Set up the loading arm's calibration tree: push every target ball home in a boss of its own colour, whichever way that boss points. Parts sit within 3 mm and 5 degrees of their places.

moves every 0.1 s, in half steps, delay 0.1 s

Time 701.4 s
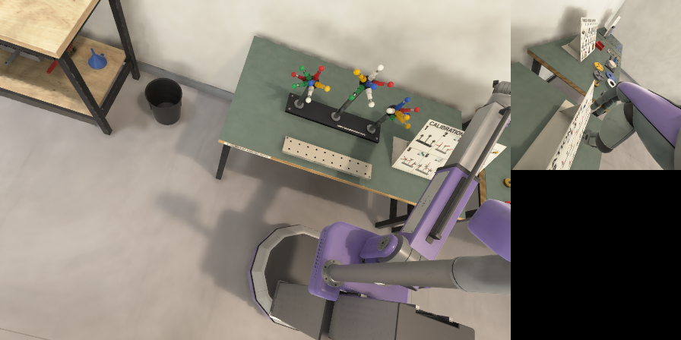C567 R803721403503600499596497472038t515521622i524574623m506574623r491531578l482532570e757676385

B524484500
B520487500
B516490500
B511492500
B507495500
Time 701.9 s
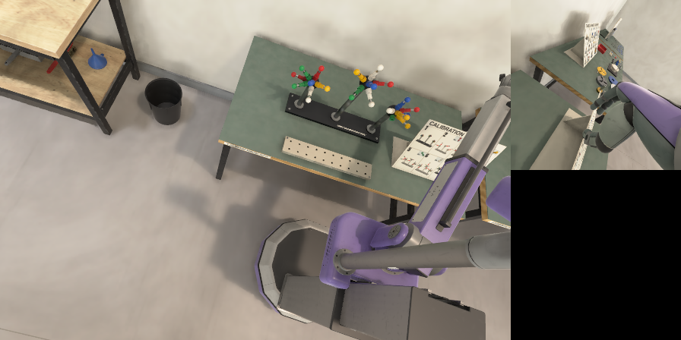C567 R813721411503600499596497472038t515521622i524574623m506574623r491531578l482532570e769676395

hold
hold
hold
hold
hold
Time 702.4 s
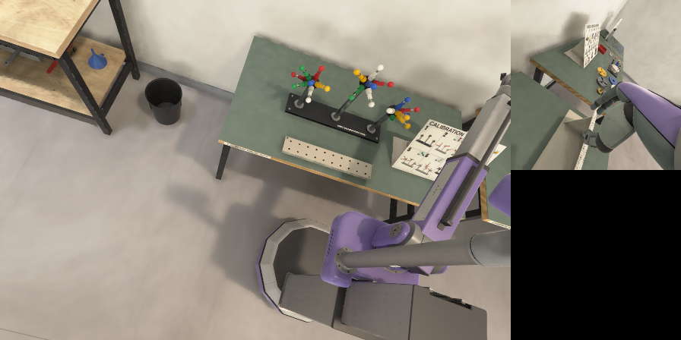C567 R814721412503600499596497472038t515521622i524574623m506574623r491531578l482532570e771676396

R488498497500498500500
R473496494500496500500
R453494491500492500500
R437494487500490500500
R419494485500488500500
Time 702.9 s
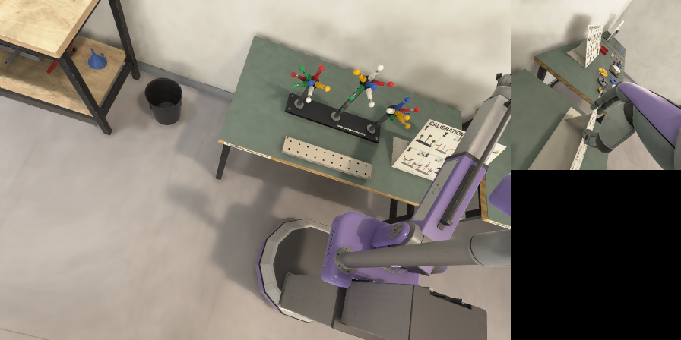C567 R808720411503600499597497476038t515521622i524574623m506574623r491531578l482532570e766676394

R407492482500486500500
R398492481500484500500
R393494480499484502500
R392494482501482503500
R392492482501482503500
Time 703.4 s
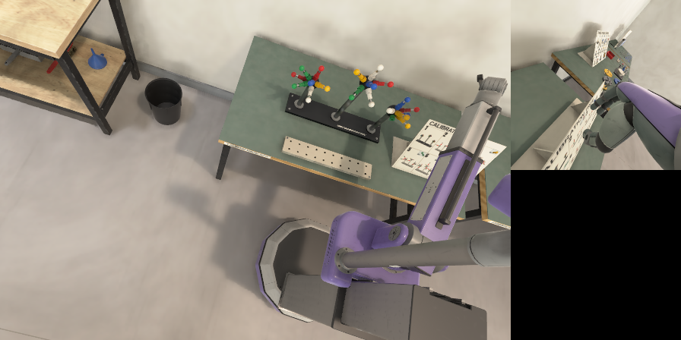C567 R782719407504600500599496489038t515521622i524574623m506574623r491531578l482532570e743676385

R391492481499484502500
R393494480499484502500
R395496481499486504500
R394498483499486504500
R395500486500488507500
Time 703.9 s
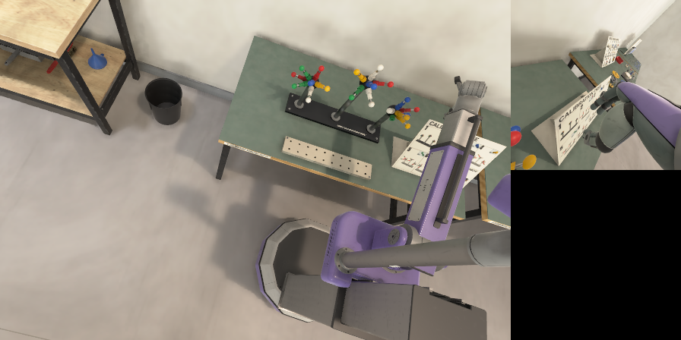C567 R754718402502600501600498504038t515521622i524574623m506574623r491531578l482532570e719675375

R395502486499488509500
R392504486498490511500
R392506486498490511500
R392508489498492513500
R394510490497492515500
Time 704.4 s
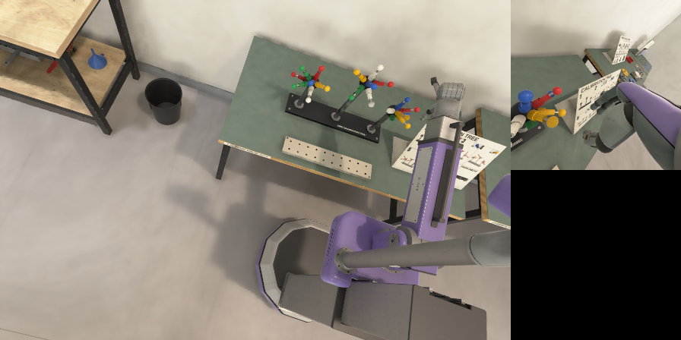C567 R726719399496600500599504514038t515521622i524574623m506574623r491531578l482532570e699675369

R396514491496494517500
R396516491496496517500
R398518491498496518500
R397518489497496519500
R398518488495496518500
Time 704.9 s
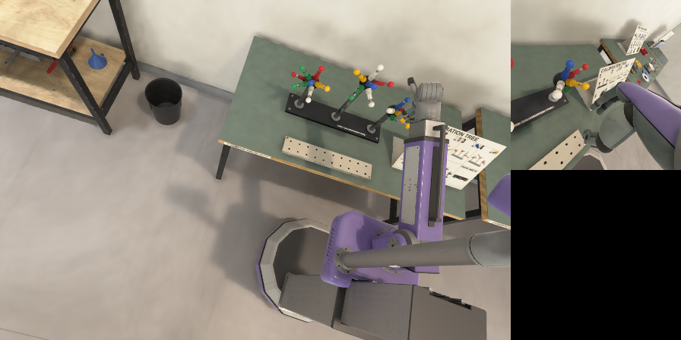C567 R698723397483599497597517518038t515521622i524574623m506574623r491531578l482532570e681677365

R398516488496496517500
R396514487497494515500
R396514487497492515500
R396512484497492512500
R397510482498492511500
